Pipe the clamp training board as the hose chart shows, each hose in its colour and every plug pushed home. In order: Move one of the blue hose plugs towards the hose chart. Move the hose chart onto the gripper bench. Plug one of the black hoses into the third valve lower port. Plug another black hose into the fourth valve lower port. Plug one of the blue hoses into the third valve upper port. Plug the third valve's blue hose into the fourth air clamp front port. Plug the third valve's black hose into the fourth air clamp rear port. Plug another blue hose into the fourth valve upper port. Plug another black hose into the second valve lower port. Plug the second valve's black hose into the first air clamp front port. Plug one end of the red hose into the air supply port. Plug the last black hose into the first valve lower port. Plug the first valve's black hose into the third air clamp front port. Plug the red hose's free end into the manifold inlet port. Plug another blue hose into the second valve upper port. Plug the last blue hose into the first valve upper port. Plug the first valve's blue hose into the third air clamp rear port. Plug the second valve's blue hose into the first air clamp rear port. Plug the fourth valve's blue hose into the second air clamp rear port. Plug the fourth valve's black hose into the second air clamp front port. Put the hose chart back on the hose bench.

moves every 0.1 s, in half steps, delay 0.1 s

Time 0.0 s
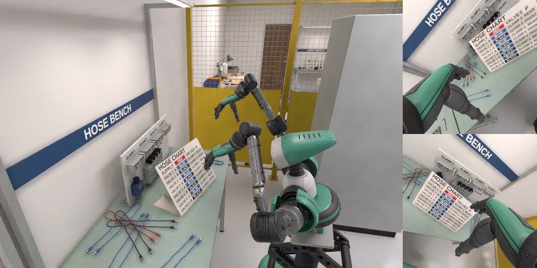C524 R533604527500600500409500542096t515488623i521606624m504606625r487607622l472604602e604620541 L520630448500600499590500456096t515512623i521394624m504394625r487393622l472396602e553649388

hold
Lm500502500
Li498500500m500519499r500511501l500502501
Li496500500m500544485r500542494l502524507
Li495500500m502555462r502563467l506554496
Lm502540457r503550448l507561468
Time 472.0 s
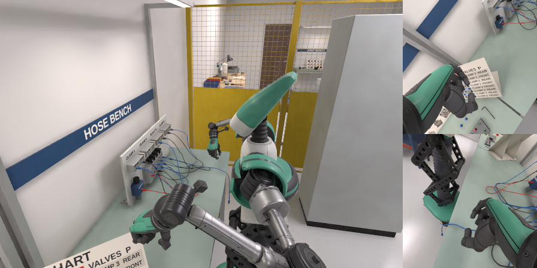C524 R530702592527596494471502404015t517526606i517568608m506544574r490541566l479539559e587620587 L468630358499600499580500439010t518471606i518435607m506457574r490460565l479461559e554629335

R501526497497486513500
R499512498
hold
hold
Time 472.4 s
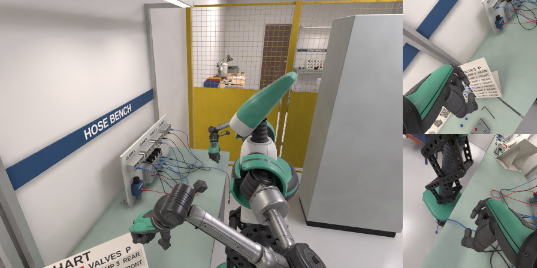C524 R530707591520598495480499402015t517526606i517568608m506544574r490541566l479539559e586620587 L468630358499600499580500439010t518471606i518435607m506457574r490460565l479461559e554629335

hold
R496522495
R493546490
R491562487
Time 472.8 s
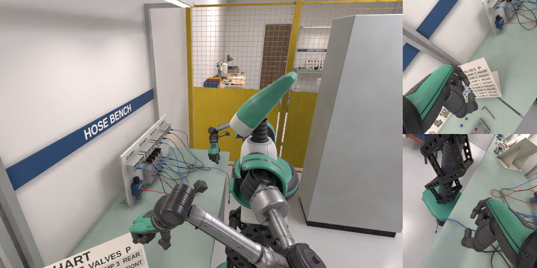C524 R529712590520598495480499402015t517526606i517568608m506544574r490541566l479539559e584622588 L468630358499600499580500439010t518471606i518435607m506457574r490460565l479461559e554629335

R490564489
R494558492
R498548496
R502536499
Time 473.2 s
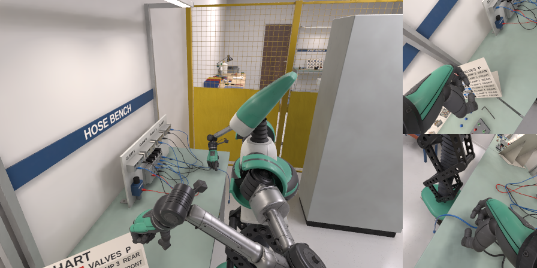C524 R528724589520598495480499402015t517526606i517568608m506544574r490541566l479539559e578627589 L468630358499600499580500439010t518471606i518435607m506457574r490460565l479461559e554629335

R500526500
R500514500
hold
hold
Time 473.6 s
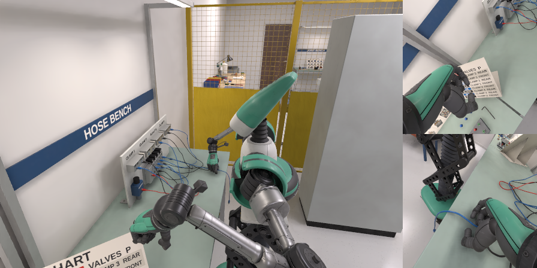C524 R528727589520598495480499402015t517526606i517568608m506544574r490541566l479539559e577628589 L468630358499600499580500439010t518471606i518435607m506457574r490460565l479461559e554629335

Rt500502500i500497500
Rt500505500i500495500
hold
Ri501495500
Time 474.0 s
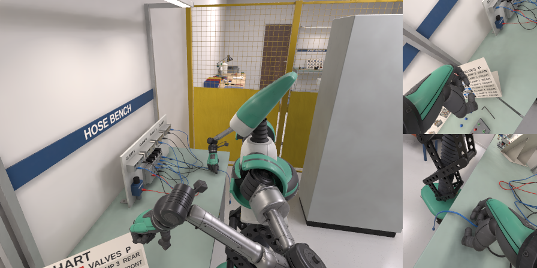C524 R528727589520598495480499402009t517530606i518564608m506544574r490541566l479539559e577628589 L468630358499600499580500439010t518471606i518435607m506457574r490460565l479461559e554629335

Ri501495500
Rt500501500i501495500
Rt500502500i500495500
Rt500503500i500495500
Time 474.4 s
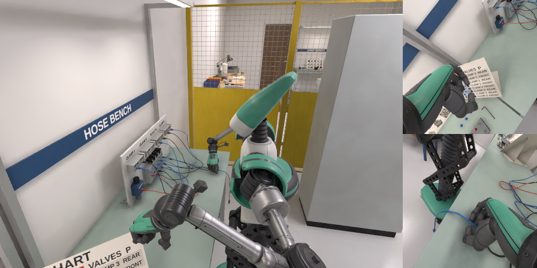C524 R528727589520598495480499402004t517532606i519558608m506544574r490541566l479539559e577628589 L468630358499600499580500439010t518471606i518435607m506457574r490460565l479461559e554629335

Rt500504500i500495500
Rt500504500i501495500
Rt500503500i501495499
Rt500503500i501495499
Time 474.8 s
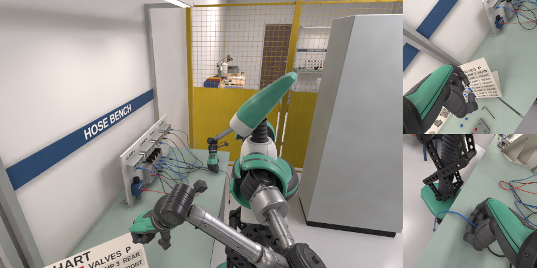C524 R528727589520598495480499402000t517537606i519552608m506544574r490541566l479539559e577628589 L468630358499600499580500439010t518471606i518435607m506457574r490460565l479461559e554629335

Rt500503500i500496499
Rt500504500i500496499
Rt500505500
Rt500501499i500499499
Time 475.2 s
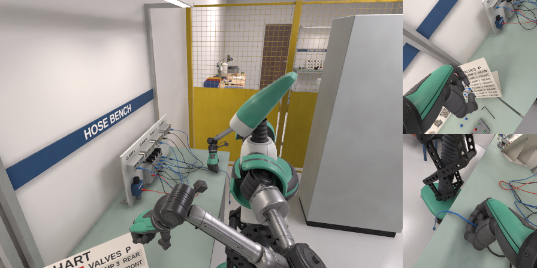C524 R528727589520598495480499402000t517538607i519551608m506544574r490541566l479539559e577628589 L468630358499600499580500439010t518471606i518435607m506457574r490460565l479461559e554629335

R500498500t501508495i502492495m500500498r500500499l500500499
R502492499502498499500t502513492i503488491m500500497r500500497l500500497
R501482497504498500500m500500497
R502468495511496499500i502490493m500500497r500500497l501500497
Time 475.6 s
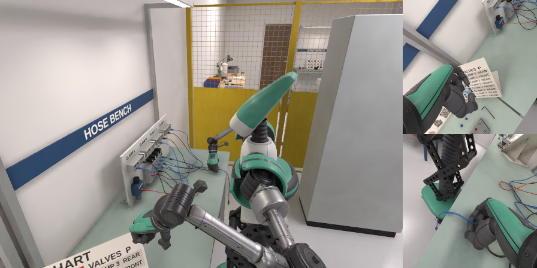C524 R528726589520598497480501402000t517540606i520549607m507544571r490540563l479539557e578627589 L468630358499600499580500439010t518471606i518435607m506457574r490460565l479461559e554629335

R503454492514496497500t502512493i503489492m500500497r500500497l501501498
R505434488518494496500m500500497l501501498
R506416486522492496500t502513493i503488492m500500497r500500497l500500498
R506408481522492496500t502515491i503487490m500500497l500500498
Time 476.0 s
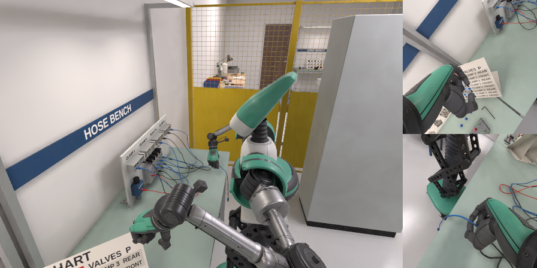C524 R529713587522597510485514402000t517540606i520549607m507544568r490540560l479540554e586620587 L468630358499600499580500439010t518471606i518435607m506457574r490460565l479461559e554629335

R506408475521492497500t503517489i504485488m500500497r500501497l500500498e544472485
R503410470518494496500t503519488i504483487m500500497l500501498
R500412464516496497500t503520487i504482486r500501498
R498414459514496497500m500501498r500501498l500501499
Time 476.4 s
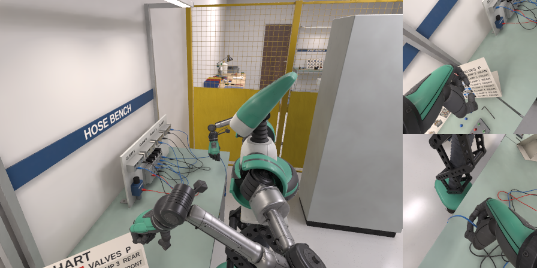C524 R530694582523594525489527404000t517541606i520549607m507544564r490541557l478541552e594614584 L468630358499600499580500439010t518471606i518435607m506457574r490460565l479461559e554629335

R493418454513496498500t504520486i505482485l500501499
R489422450510496497500r500501499
R487424446510496497500r500501499
R483428439510498497500
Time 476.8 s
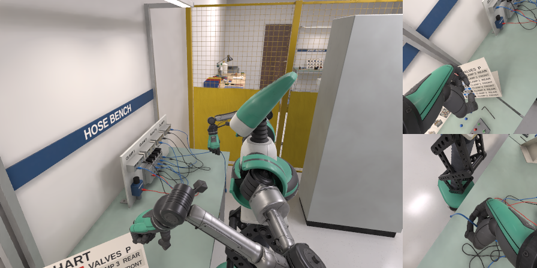C524 R528678572523591533493536407000t517541606i520549607m507545563r490542556l478542551e596613583 L468630358499600499580500439010t518471606i518435607m506457574r490460565l479461559e554629335

R479434435508498498500
R476442427506498499500
R476450423504498500500
R475458417
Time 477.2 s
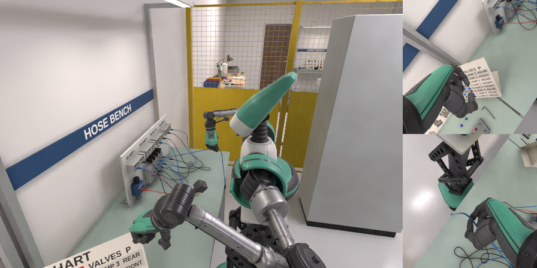C524 R523665558523589539494541409000t517541606i520549607m507545563r490543556l478542551e588616587 L468630358499600499580500439010t518471606i518435607m506457574r490460565l479461559e554629335

R471464414500502500500
R469474410499506498500
R471486409497508499500
R471498409497510499500
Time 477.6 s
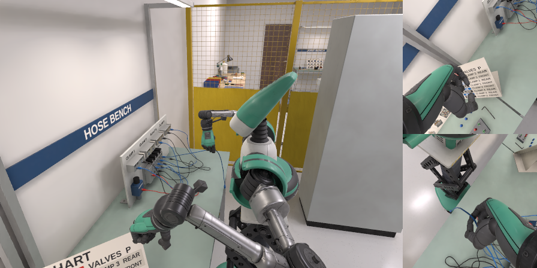C524 R517660540525589538492541409000t517541606i520549607m507545563r490543556l478542551e570624590 L468630358499600499580500439010t518471606i518435607m506457574r490460565l479461559e554629335

R472504411496514502500e415526495
R472510411496516502500
R471514414495518503500
R470520412494520501500
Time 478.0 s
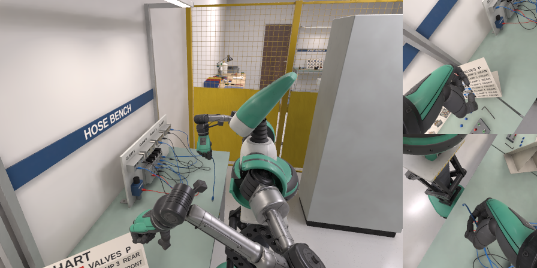C524 R511662522528590534482539410000t517541606i520549607m507545563r490543556l478542551e553630588 L468630358499600499580500439010t518471606i518435607m506457574r490460565l479461559e554629335

R468524413492520502500
R469530415493522504500
R468534417491526504500
R468540422489532505500
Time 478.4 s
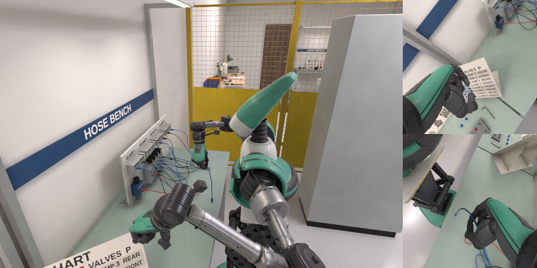C524 R505667504532591525467535412000t517541606i520549607m507545563r490543556l478542551e538636582 L468630358499600499580500439010t518471606i518435607m506457574r490460565l479461559e554629335

R468542426487536506500
R471542432487538509500
R474542437487538511500
R475542441486538512500e492522488
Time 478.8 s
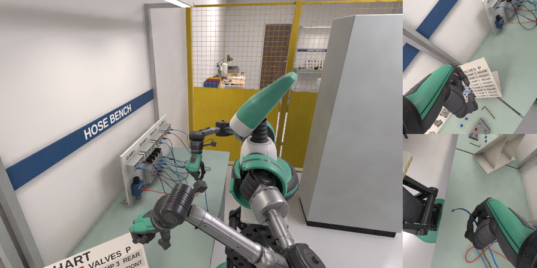C524 R499676489532594509444526421000t517541606i520549607m507545563r490543556l478542551e533641578 L468630358499600499580500439010t518471606i518435607m506457574r490460565l479461559e554629335

R475542445487538511500
R477536453490536512500
R482530462492530511500
R486522471494522510500
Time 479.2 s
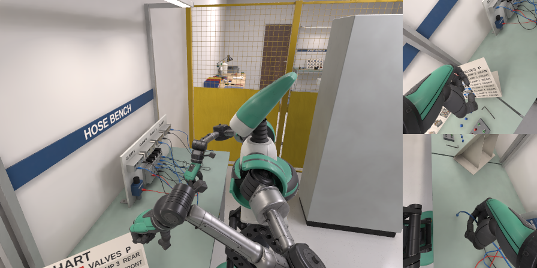C524 R494683478526596495426517435000t517541606i520549607m507545563r490543556l478542551e530646575 L468630358499600499580500439010t518471606i518435607m506457574r490460565l479461559e554629335

R490516480495516507500
R495508489497510504500
hold
hold
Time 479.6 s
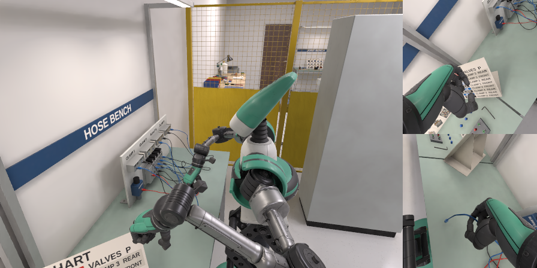C524 R493685475523597491420513441000t517541606i520549607m507545563r490543556l478542551e530648573 L468630358499600499580500439010t518471606i518435607m506457574r490460565l479461559e554629335

hold
hold
hold
R499502503
